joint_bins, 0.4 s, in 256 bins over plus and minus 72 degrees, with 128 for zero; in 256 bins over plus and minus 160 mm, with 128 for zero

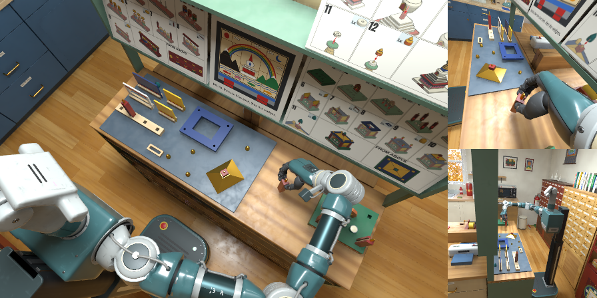R joints 75 74 -71 80 126 -83 -45, 480 -350 148, -29 21 -93, 56 83 1, 15, tips 16 31 124, 23 61 125, 6 61 125, -10 42 56, -22 42 51. Torso joints 689. Base. Camera 183 -367 1027, 30 26 -92, 57 -82 -5

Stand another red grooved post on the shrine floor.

125 139 129 137 123 150 154 1 128 128 128 128 128 128 128 128 128 128 128 128 128 128 128 128 128 128 128
